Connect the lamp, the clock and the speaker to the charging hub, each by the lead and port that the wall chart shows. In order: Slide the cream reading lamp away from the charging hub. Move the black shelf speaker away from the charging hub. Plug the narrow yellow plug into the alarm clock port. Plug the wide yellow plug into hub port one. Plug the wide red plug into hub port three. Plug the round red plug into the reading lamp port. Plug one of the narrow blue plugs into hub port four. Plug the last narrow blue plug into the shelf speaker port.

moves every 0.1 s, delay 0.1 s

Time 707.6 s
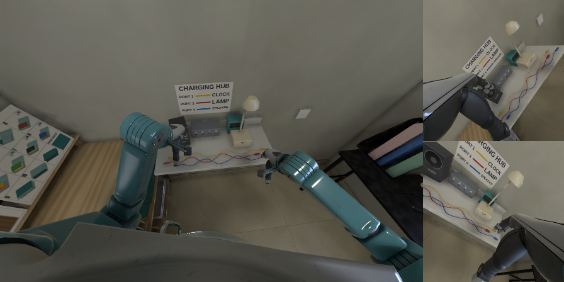C551 R560633323500600500511500599096t515488623i521606624m504606625e606599245 L475603326500600500489500401096t515512623i521394624m504394625e439609268

hold
R500502500 L500502500
R500508500e494512497 L500508500e502508499
R500515500e491524495 L500515500e504517499
R500522500e491530495 L500522500e505523499
R500526500e491530495 L500526500e503525496
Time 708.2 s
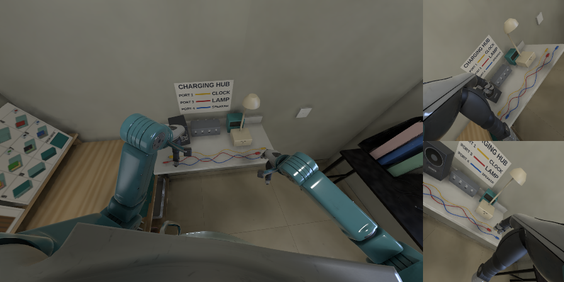C551 R560634323500600500511500599096t515488623i521606624m504606625e604599244 L475604326500600500489500401096t515512623i521394624m504394625e440609267

R500528500e492530494 L500527500e502525495
R500524500e493527496 L500524500e502523498
R500521500e495525498 L500521500e502522500
R500520500e495525498 L500520500e502522501
R500522500e495526498 L500522500e504523500
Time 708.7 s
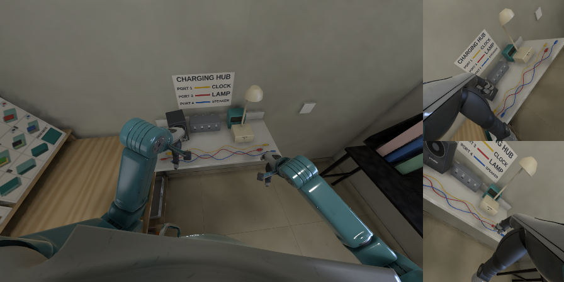C551 R559635321500600500511500599096t515488623i521606624m504606625e600603240 L475605324500600500489500401096t515512623i521394624m504394625e441610264

R500522500e495526498 L500522500e508524498
R500521500e495526498 L500521500e512524497
R500521500e494526498 L500521500e514524496
R500520500e493527498 L500520500e514523497
R500515500e493526500 L500516500e512522503
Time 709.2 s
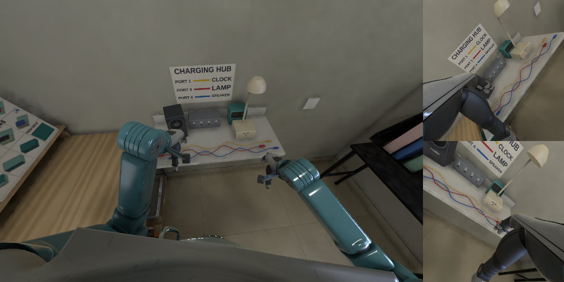C551 R559635319500600500511500599096t515488623i521606624m504606625e597605236 L475605322500600500489500401096t515512623i521394624m504394625e445611260

R500508500e492519499 L500509500e509514504
Re494509499
L500499500
hold
hold
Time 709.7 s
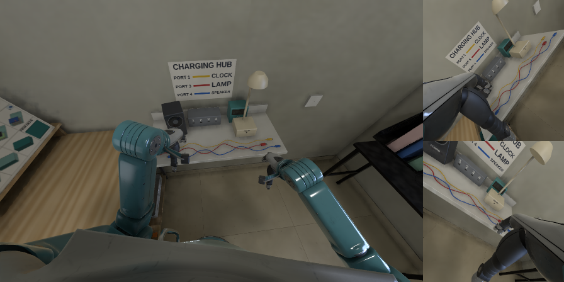C551 R559633318500600500511500599096t515488623i521606624m504606625e594608235 L475603321500600500489500401096t515512623i521394624m504394625e449612260

hold
hold
Lt500503499i500496498m500498499
Lt500511495i500488494m500491496
Lt500518490i500479487m500487492
Lt504521485i500479485m500481486
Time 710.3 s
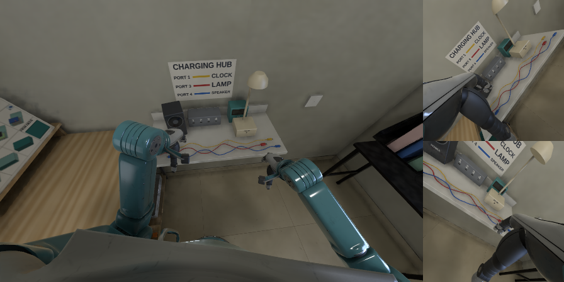C551 R559633318500600500511500599096t515488623i521606624m504606625e594608235 L475603321500600500489500401096t515518621i521390622m504389623e449612260

Lt500514488i500484488m500487489
Lt501508492i500492491m500491492
Lt496503496i500496495m500494495
Lt499501498m500496497
Li500500499
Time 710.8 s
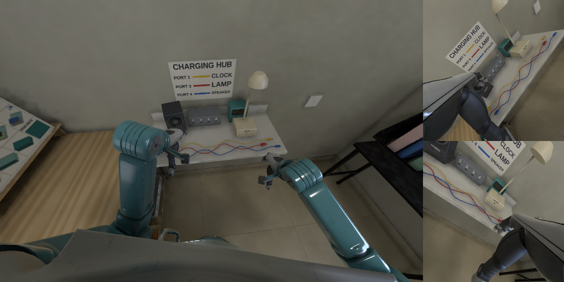C551 R559633318500600500511500599096t515488623i521606624m504606625e594608235 L475603321500600500489500401096t515536606i521370607m504371609e449612260

Rt500497499i500504498m500502499
Rt500489495i500512494m500508496
Rt500482489i500520487m500513492
Rt500480486i500521485m500519486
Rt502486488i500514488m500514489
Ri500508492m500510492
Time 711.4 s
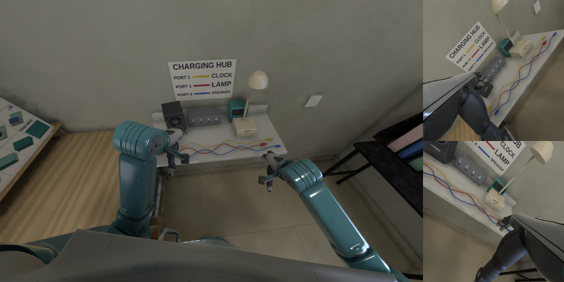C551 R559633318500600500511500599096t515471614i521622615m504619617e594608235 L475603321500600500489500401096t515536606i521370607m504370608e449612260

Rt499497496m500506495
Rt499499498
R500500499500499500500t499499499 L499501501500501500500
R502499496501495499500 L494504505501505501500e485500501
R505498492502489498500 L488508511502511502500e466499502
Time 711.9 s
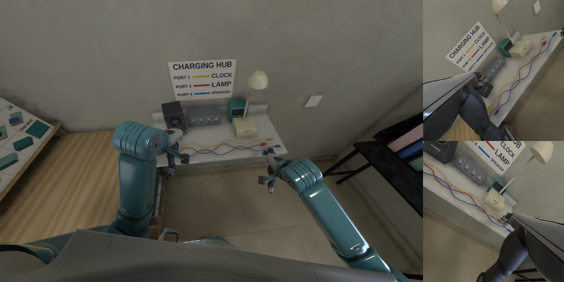C551 R559633317500600500511500599096t516464606i521630607m504630608e594607235 L474603321500600500488500401096t515536606i521370607m504370608e448612260

R509497487503482497500 L476512514504518503500e445497500
R512497483503476495500 L466516514505524503500e438495491
R512497481504474495500 L457517506505526503500e440493478
R512496481504474495500 L451515497505527503500e444490468
R512497480504474495500 L451510487505527504500e448486463
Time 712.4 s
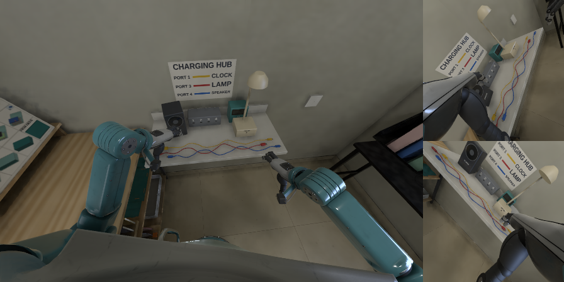C551 R564632311506600506477495597096t516464606i521630607m504631608e609599226 L460610327496600507456505411096t515536606i521370607m504370608e423610256

R512497481504474495500 L453507479505526504500e453482460
R513496481504474496500 L459504472505526504500e460480458
R513496480503474496500 L463502469505526504500e468479460
R513496479503474495500 L465502473505526504500e474479466
R513497480504474495500 L464505479504527504500e479480475
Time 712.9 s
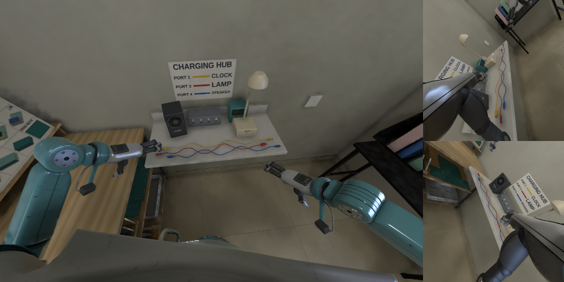C551 R571629301510598518434493575096t516464606i521630607m504631608e629576220 L437613316495598520419507442096t515536606i521370607m504370608e400601235

R512496480504473495500 L462508485504527504500e482482485
R512496480503473495500 L460509489504527505500e483483493
R512495481503474495500 L459509491505526505500
R512495482504475495500 L460508491505525504500
R510497484503479496500 L467507492504521503500
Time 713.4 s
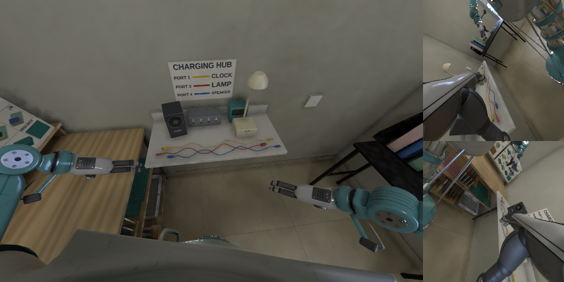C551 R577627291507595529406497534096t516464606i521630607m504631608e638549222 L417617308500595530401504488096t515536606i521370607m504370608e390591227

R508498489502485497500 L477504495503516503500
R505499495501492499500 L489502497
hold
R500500499500499500500 L500500500499500501500
hold
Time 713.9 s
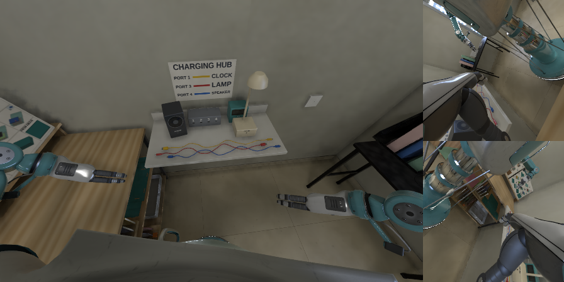C551 R580626286504594534401500512096t516464606i521630607m504631608e639540223 L406618306504594534401501511096t515536606i521370607m504370608e386588228

hold
B502499501
B509495504
B519489508
B529484513
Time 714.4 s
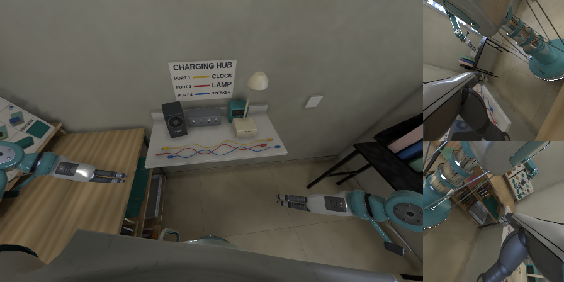C551 R581626286504594534401500512096t516464606i521630607m504631608e639540224 L407618306504594533401500511096t515536606i521370607m504370608e387587229

B538479517
B545475520
B550472522
B554471524
B556470525
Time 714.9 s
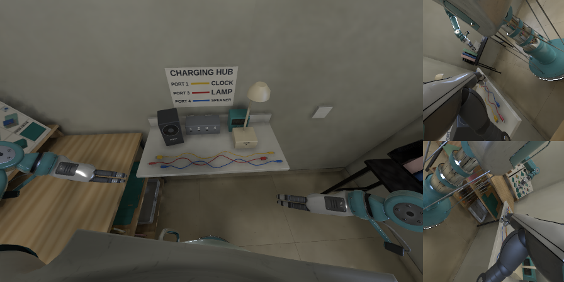C551 R580626286504594534401500512096t516464606i521630607m504631608e639540223 L407618306504594533401500511096t515536606i521370607m504370608e386587229

B556469525
B555470524
R500500500 B552472523
B547475521
B540478518
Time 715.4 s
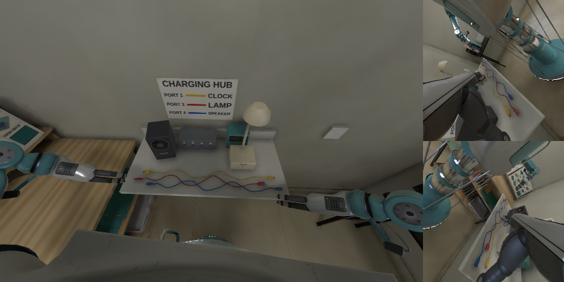C551 R580626286504594534401500512096t516464606i521630607m504631608e638540223 L406618306504594533401500511096t515536606i521370607m504370608e386587228

B532482515
B523487511
B513492506
hold
hold
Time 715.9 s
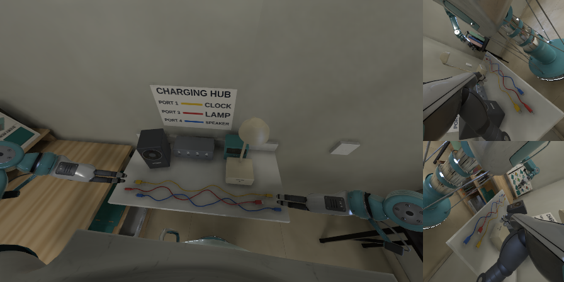C551 R580626286504594534401500512096t516464606i521630607m504631608e638540222 L406618306504594533401500511096t515536606i521370607m504370608e386587228

hold
hold
hold
hold
hold
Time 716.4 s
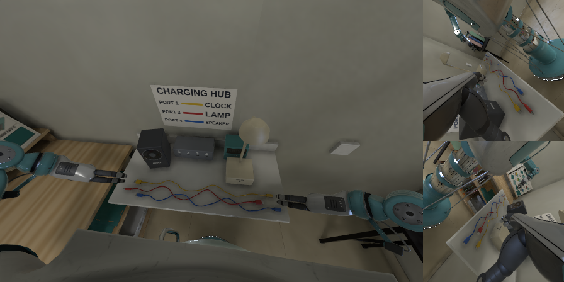C551 R580626286504594534401500512096t516464606i521630607m504631608e638540223 L406618306504594533401500511096t515536606i521370607m504370608e386587228

R490503504 L506499506500499500500t500499501
R479506510i500499500 L513498513500497500500t500496503i500503502m500502501
R468509519t500501501i500499501m500499501 L521496521500496500500t500497504i500502502m500502502
R461511524500499500500t499500500 L526494525500495500500t500496503i500503502m500502501
R456512527t500503502i500498501 L528493527501494500500t500501500i500500501m500501502
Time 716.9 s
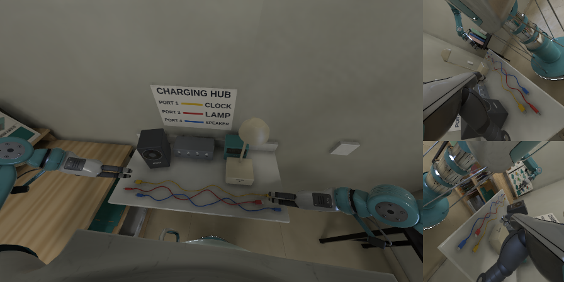C551 R572629290504594534401500511096t516464606i521629607m504630608e637556222 L411618311502594533400500508096t515534608i521372608m504371609e386588232

R455512527t500502502i500498502m500498502 L527493527501493500500t500498503i500504504m500504504
R454512527t500502502i500498501m500499500 L527493528501493500500m500504504
R454512527m500498502 L528494530501494499500t500496503i500506504m500505504
R454513526500499500500t500501501m500499501 L530495530501494499500t500496502i500506504m500505504
R455513524t500504503i500497502m500498502 L530496529500494499500i500505504m500505504
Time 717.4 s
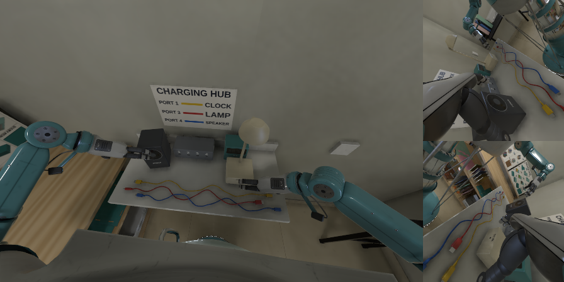C551 R549635304504594534401500511096t515466609i521627609m504628609e619589236 L426614325498594534400499496096t515531612i521377613m504376613e387589247

R462510519t500501500i500501500m500499500 L526496524500495500500m500505504
R472507513t500499499i500501500m501500500 L519497517501497500500t500499501i500503502
R485503506m500501500 L510499509501498499500t500499501
R495501502 Lt500499501
Lt499498501m500501500
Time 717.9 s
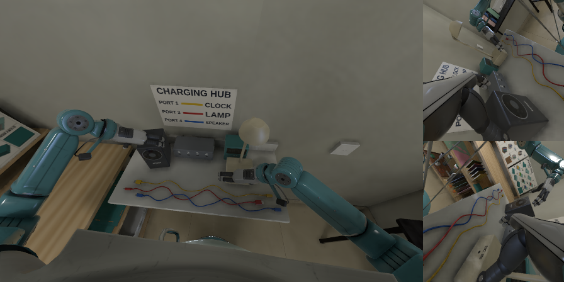C551 R532640313504594534400500510096t515467609i521627609m504627611e604599247 L437613336496594534401500489096t516527614i521383617m504382618e391591259

R500500500 Lt500497502
Lt500495502i500504502m500503501
R501502503 L500502503t500498501i500499499m500499500
R501506508 L499506509t500495502i500502501m500502501
R502511515 L499510516t500501501i500498500m500499500e509504510
R503515520 L499514521t500502500e511505513
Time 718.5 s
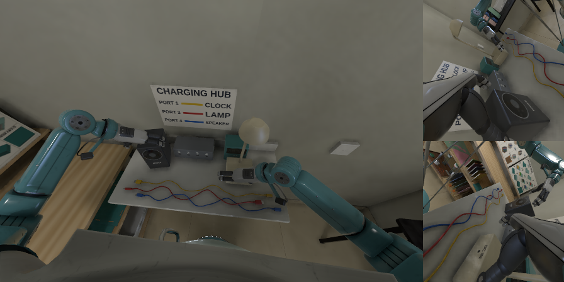C551 R532641315504594534400500510096t515466609i521627609m504628611e603599248 L437614338496594534401500488096t515522617i521384617m504383619e392591260

R504516522 L499515522e510504515
R503513522 L498513521t500501499e509502514
R502508519 L498508517
R501504513 L498505512
R500503507 L499503507
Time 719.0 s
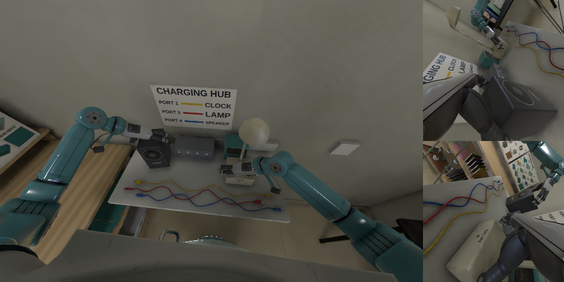C551 R533648325504594534400500510096t516465608i521627609m504628611e599599254 L436620348497594534401500489096t515523617i521383618m504383619e397592267

Rt499503502
hold
Rt498504503
Rt499502501i500495504m500494504 Lt500495503i500508504m500505503
Rt499501500
Rt499501501i500495504m500494504 Lm500505503
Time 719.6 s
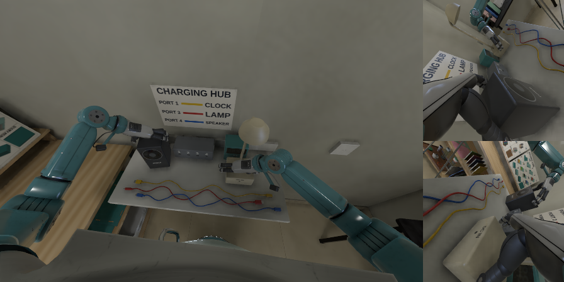C551 R534648327504594534401501510096t516464607i521626610m504627612e599599255 L436621350496594534401500489096t515523617i521384619m504384620e398592268

Rt499501501i500496504m500495504 Li501500500m500505503
Rt499501500i500496503 Lm500505503
Ri500495504m500496504 Lt500499500i500499499m500505502
Ri500494504m500495503 Lt500504498m500505502
Rt499501501i500495504m500495504 Lm500505501
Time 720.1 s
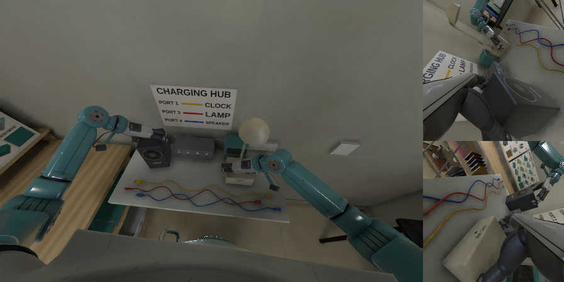C551 R534648327504594534401501510096t516463606i521619616m504619618e599599255 L436621350496594534401500488096t515518620i521386620m504392625e398592268

Ri500494504m500494503 Lt500499500m500499500
Ri500493504m500495503 Lt500491503i500504502m500502500
Ri500497501m500494503 Lt500482506i500510504m500505501
Lt500474505i500516505m500510501
Rm500495502 Lt500477504i500516504
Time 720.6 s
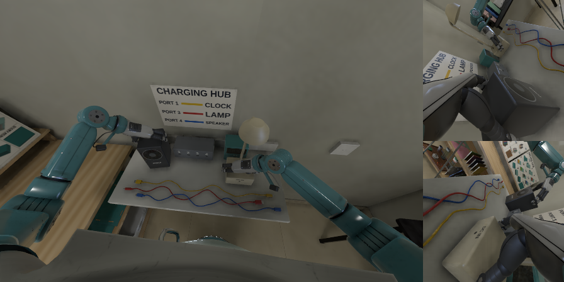C551 R533648327504594534401501510096t516463606i521614620m504611622e599599255 L436621350496594534401500489096t515515620i521387620m504393625e398592268

Rm500495501 Lt500480503i500515504m500510501
Li500513504
Rt499504502i500496501m500499500 Lm500510501
Rt499505504i500495502
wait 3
R509501499 L499499500
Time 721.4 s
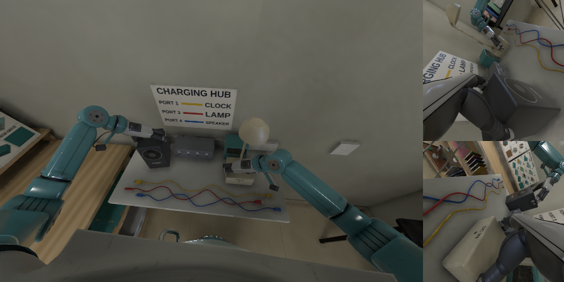C551 R533648327504594534401501510096t515463607i521611621m504607624e598599255 L436621350497594534401501488096t515507623i521392622m504396626e398592268

R519501499 L499497499
R533502499 L500493499
R542502499t501505503i500494502m500496501 L500489500
R546501499t502506504i500493503 L497485504501503501500
R545500500 L492485509501505500500
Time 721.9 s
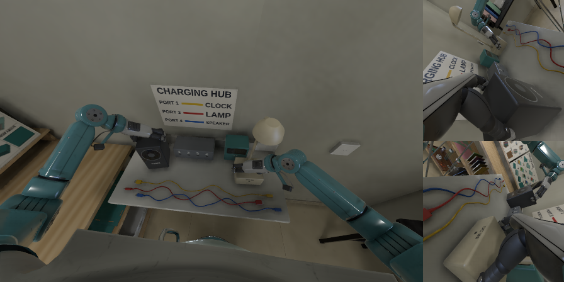C551 R547647327504594534400501509096t513466608i521612620m504608624e606596252 L436619350496594533401500489096t517508623i521393622m505396626e398592268

R543501505t502507505i500492503m500495501 L483487517500509500500
R539501512 L476492523500512500500
R528500524t501503502i499495501m499497500 L476497524500512500500
R516500534t500502501i499498501m499498500 L482502520500509500500
R508501538 L491505514500505501500
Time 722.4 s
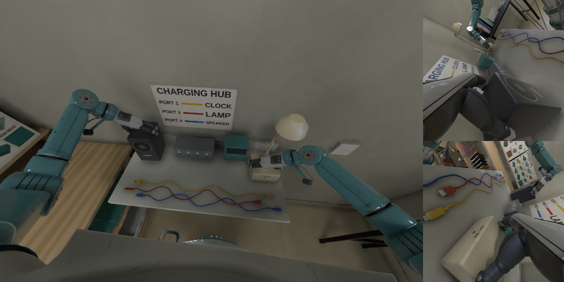C551 R564647334504594534400501510096t516467609i522610621m505607625e612591252 L426617360503594534400500507096t517508624i522391622m505395626e398585279

R506503534 L497507508
R504504525t498502502i500497502m500498501 L501506505t497480502
R503504516 L501503505
R502504509 L501502505500500500500
R501505505 L501502504
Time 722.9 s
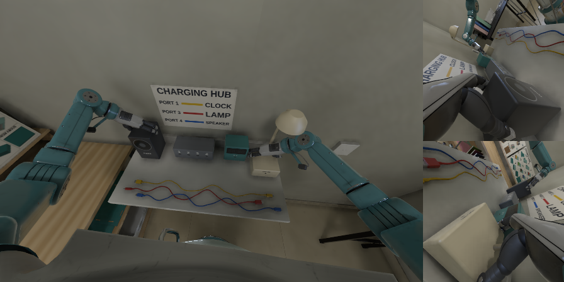C551 R566647348503594534400500510096t514466609i521613621m504606625e604590264 L424620364503594534400500510096t517507624i521391621m504395626e401583285

R501505503
Rt498505502i500495501m501500500 L501501502
hold
Lt496481502i500516504m500512501
hold
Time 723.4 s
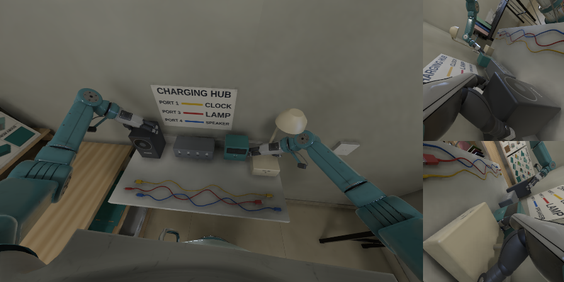C551 R566648349504594534400500510096t514465608i522610621m505607625e603590266 L424620365504594534401501510096t517507624i522391621m505395626e402582286

Rt500503502i500499500 L501504501t498491502i500508503m500506501
R502504500t500500501i500501500 Lt501500500i500499500m499500500
R504504500t499499500m500501500 L501504500t501500500i500499499m500499499
R504504500t499499499i500502499m500502499 Lt501500500i500499499m500498499
R505503499t501499499 L502504499t500501500i500499499m500498499
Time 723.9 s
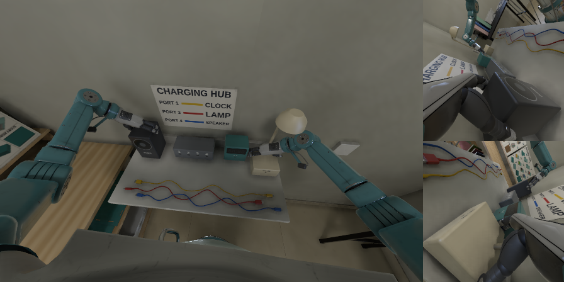C551 R566648349504594534400501510096t513464607i522613620m505608625e604590265 L424620365504594534401501510096t517509623i522389620m505393625e402582286

Rt501500499 L502503498t499502500i499498499m500497499
R503499496t501500500 L501501495t499508497i499492495m499494497
R501493490t500501500 L501496490t499509496i499493496m499496498
R499487482t500501501 L500490483t499508496i500496498m499499499
R498484476t501500501 L498486475t499502498i500501501
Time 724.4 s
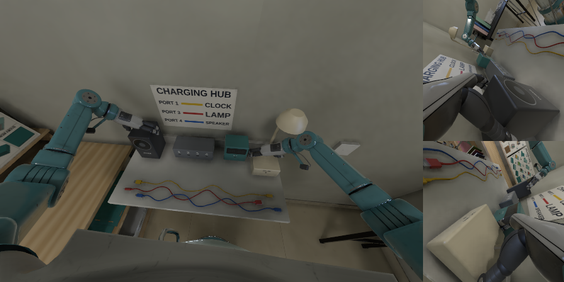C551 R567646346504594534400501510096t513464606i522613619m505610624e605589263 L424619362503594534401500510096t516519620i521381616m504388622e400583283

R497485468t501501502m500499500 L496486466t500498500i500503502
R497485460t501503502 L495486458t500497501i500504503
R497489464t501504503i500505497m500504497 L496488463i500504503
R498494481t501503503i500508495m499510494 L498494481i500505503
Rt500503504m499511493 L499499496
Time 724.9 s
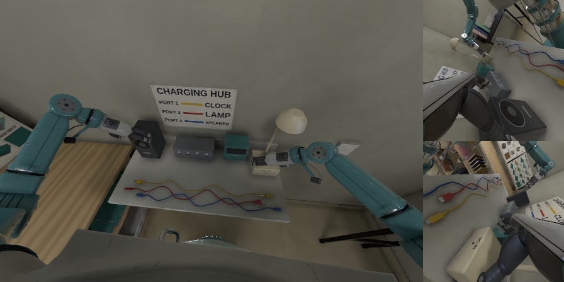C551 R565639329504594534400501510096t514467609i522615618m505611622e616588250 L422612345503594534400499510096t515518620i521386619m504388623e390585268

R500501501t500503503m499509494
hold
Rt500502501
Rt500502501
R499501497503500499500
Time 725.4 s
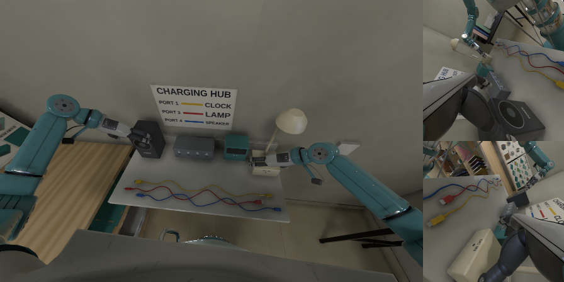C551 R565639329503594534400500510096t515471613i522621615m504622615e616587249 L422612344503594534400500510096t515518620i521389621m504388623e389585267

R498501491507501499500
R497501483512502499500
R496503477517502498500
R496507478520502497500
R495512483521502497500
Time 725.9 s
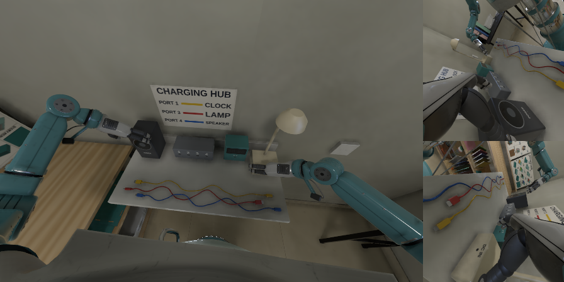C551 R564640322507585552401501512096t515472614i522621615m504622615e620587238 L422612344503594534400500510096t515518620i521389621m504388623e390585267

R495514489519502498500
R496513492515501499500
R498510495510501499500
R499505498
hold
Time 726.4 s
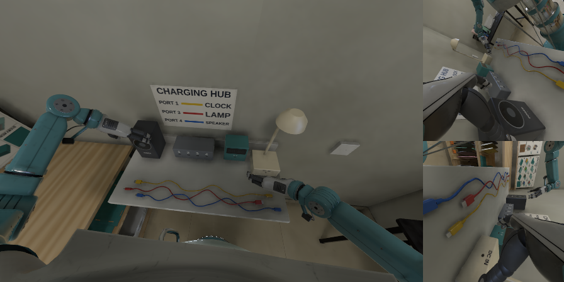C551 R562645318511568572401500515096t515472614i522621615m504622615e618591224 L422612344503594534400500510096t515518620i521389621m504388623e390585267

hold
Ri499500500m500499500
Rt501503503i498496503m500485503
Rt502508506i496491507m500445495
Rt500513508i495486508m501430474
Rt500513506i496487506m502443461
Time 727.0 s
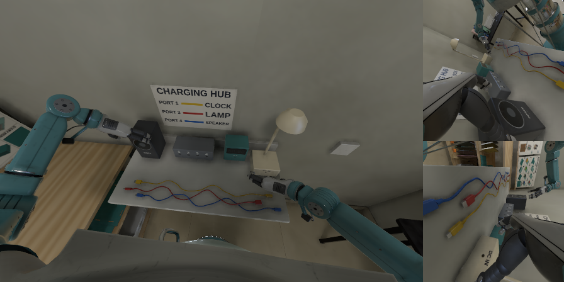C551 R562645318511568572401500515096t516477618i519617619m504586617e617591223 L422612344503594534400500510096t515518620i521389621m504388623e390585267

Rt501508504m502473468
Rt500504502m501492484
Rm501498493
Rm500499494
Rm500499496e494505496
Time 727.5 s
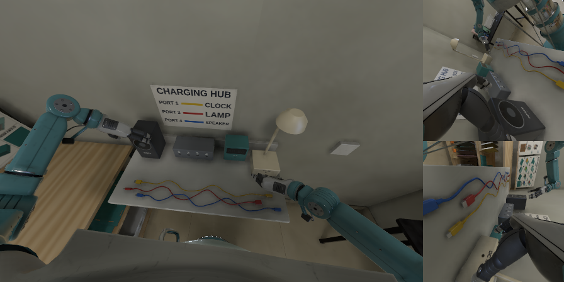C551 R562645318511568572401500515071t515487623i516601625m506544577e617591223 L422612344503594534400500510096t515518620i521389621m504388623e390585267

Re486513489
Re479519485
Re474521484
Re469522484
Re464522485
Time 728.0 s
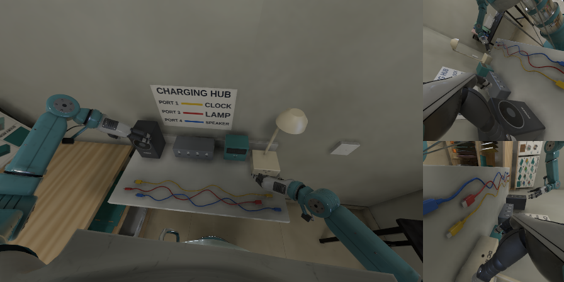C551 R562645318511568572401500515070t515488623i516601625m506544574e610598218 L422612344503594534400500510096t515518620i521389621m504388623e389585267

Re460522487
Re457520490
Re454519493
Re452517497
Re450514501
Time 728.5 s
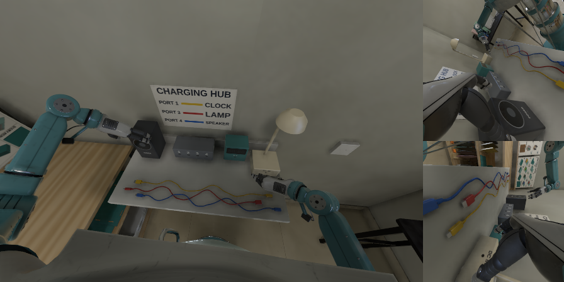C551 R562645318511568572401500515070t515488623i516601625m506544574e589609212 L422612344503594534400500510096t515518620i521389621m504388623e389584267

R500500501e452510504
Re469505504
hold
hold
R500500500
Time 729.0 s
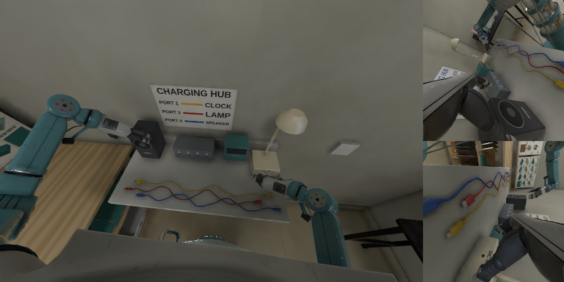C551 R562645318511568572401500515070t515488623i516601625m506544574e571613213 L422612345503594534400500510096t515518620i521389621m504388623e390585267

hold
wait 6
R500501500t500506501i499500500
Rt500509502i499497501e507499499
R500503501t500517504i500488503m500500497
R500504501t500505500i500497500m501500500e511499499
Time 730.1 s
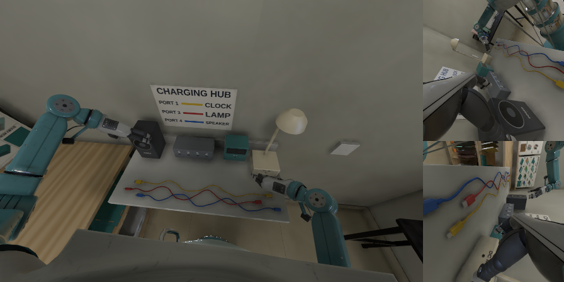C551 R562645318511568572401500515064t515493624i515600626m506544574e572613213 L422612345503594534400500510096t515518620i521389621m504388623e390585267

R500504501t500507499i500495499m500500501e512499499
R501504501t500504496i500496496e511498499
R501505502t500507493i500493492e509498501
R502507505t500509488i500490486e511498504
R504513512t501511484i501489484e513499511
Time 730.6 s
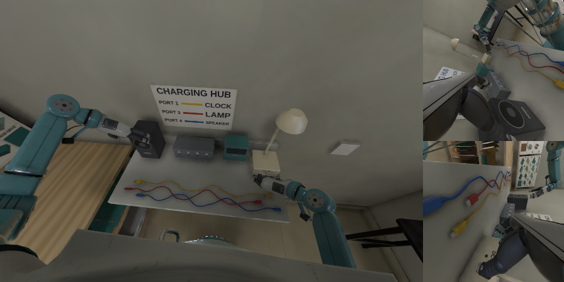C551 R562647319511568572401500515045t515505622i515588623m506543575e577612213 L422612345503594534400500510096t515518620i521389621m504388623e389585267

R506517518t501510488i501490489
R505514517t501512493i501490495
R502507514500499500500t500510497i501490499
R502502511t500504499i501495500 L500500500
R502500510500499500500i501496500
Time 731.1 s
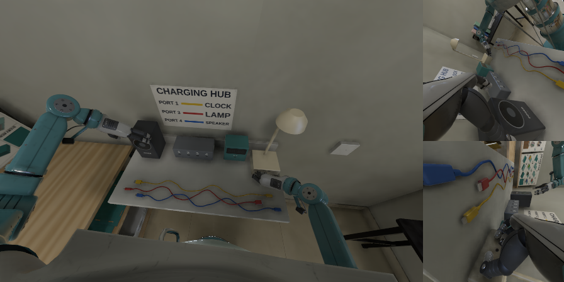C551 R564654326511568572401500515020t517522607i517571608m506544575e581612220 L422612344503594534400500510096t515518620i521389621m504388623e390585267

R503500512t500499500
R502500512500499500500i500498500
R502499511t500503500
R501499511500498500500t500502499i500498499m500500499
R502499511t500508498i501492497m500500497
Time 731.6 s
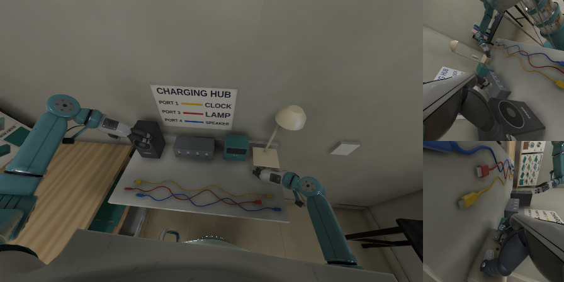C551 R565654331510568572401500513017t517523606i518567607m506544575e582612226 L422612345503594534400500510096t515518620i521389621m504388623e390585267

R503500511t500512496i502487495
R502500510500499500500i501490496m500500497
R502500510t499498501i499507503m500500502
R502500508500499500500t499493503
R501500506t498491504
